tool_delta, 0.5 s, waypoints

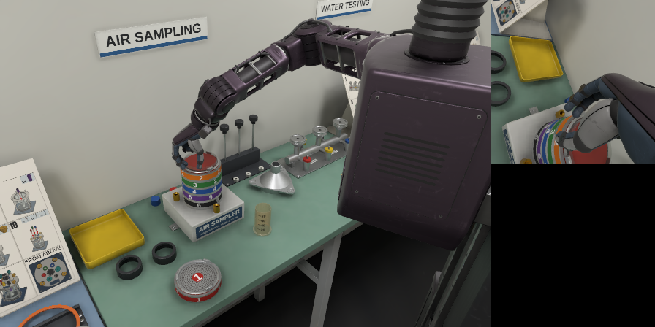R -126 490 753, 12 99 0, -94 12 31, 27, tips 12 20 105, 20 59 105, 5 59 105, -8 34 56, -18 32 50. Base. Camera 1487, 1 54 84, 100 -1 0

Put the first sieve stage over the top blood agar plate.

R622491585523496472492t501507499i500495499m500497499r500500499l500500498 B500500500
